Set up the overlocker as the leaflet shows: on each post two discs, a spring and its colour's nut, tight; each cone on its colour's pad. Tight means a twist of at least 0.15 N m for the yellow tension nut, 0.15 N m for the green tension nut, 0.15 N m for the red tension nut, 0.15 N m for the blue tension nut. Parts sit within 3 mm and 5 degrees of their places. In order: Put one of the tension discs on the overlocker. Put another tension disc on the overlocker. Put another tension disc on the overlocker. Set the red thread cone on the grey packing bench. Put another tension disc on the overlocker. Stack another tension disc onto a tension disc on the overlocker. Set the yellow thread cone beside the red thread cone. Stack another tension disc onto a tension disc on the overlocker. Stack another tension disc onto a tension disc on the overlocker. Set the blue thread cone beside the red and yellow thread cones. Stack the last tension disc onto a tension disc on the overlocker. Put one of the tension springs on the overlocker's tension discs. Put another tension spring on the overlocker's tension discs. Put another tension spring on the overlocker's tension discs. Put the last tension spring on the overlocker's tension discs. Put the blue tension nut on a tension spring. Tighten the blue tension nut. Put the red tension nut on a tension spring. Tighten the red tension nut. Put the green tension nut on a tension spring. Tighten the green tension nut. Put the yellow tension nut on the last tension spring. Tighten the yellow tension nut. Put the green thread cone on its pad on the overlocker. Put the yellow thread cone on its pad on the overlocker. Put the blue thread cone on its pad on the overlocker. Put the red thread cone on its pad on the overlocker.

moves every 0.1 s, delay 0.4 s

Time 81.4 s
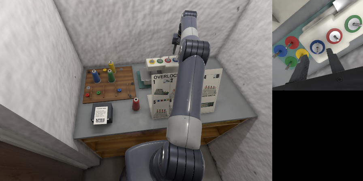C554 R566646429499600500402499520042e549579346 E493554

B501539500
B501525500
hold
hold
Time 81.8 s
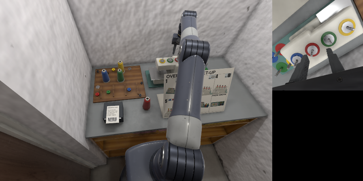C554 R567646429500600500402500519042e550579347 E493554

hold
hold
hold
hold
